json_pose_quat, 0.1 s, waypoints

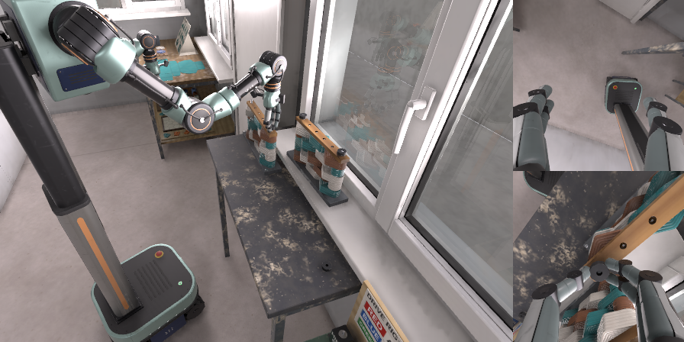R 580 -309 203, 1 0 -100, 89 45 0, 19, tips 0 -19 145, 12 17 147, -12 17 146. L 424 327 174, 0 0 -100, 0 -100 0, 126, tips 0 75 145, 12 -74 147, -12 -74 147. Base. Camera -112 -1030 782, 51 59 -62, 76 -65 0
{"right": {"position": [0.580, -0.309, 0.203], "rotation": [0.003, 0.526, 0.851, -0.001], "gripper": 0.019, "thumb": [0.000, -0.019, 0.145], "index": [0.012, 0.017, 0.147], "middle": [-0.012, 0.017, 0.146]}, "left": {"position": [0.424, 0.327, 0.174], "rotation": [0.000, 1.000, 0.000, 0.000], "gripper": 0.126, "thumb": [0.000, 0.075, 0.145], "index": [0.012, -0.074, 0.147], "middle": [-0.012, -0.074, 0.147]}, "base": [0.000, 0.000, 0.000]}

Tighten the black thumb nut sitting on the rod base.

{"right": {"rotation": [0.002, 0.667, 0.745, -0.002], "gripper": 0.006, "thumb": [0.000, -0.008, 0.141], "index": [0.012, 0.011, 0.144], "middle": [-0.012, 0.011, 0.144]}, "left": {"position": [0.424, 0.326, 0.174]}}
